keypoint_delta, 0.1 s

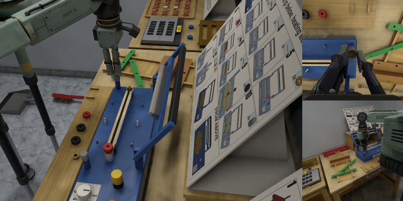R -129 520 784, 0 100 0, 16 0 99, 18. Base. Camera 660, -2 64 77, 100 4 0

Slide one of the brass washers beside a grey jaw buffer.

R500501500501500504500500496 B500500500
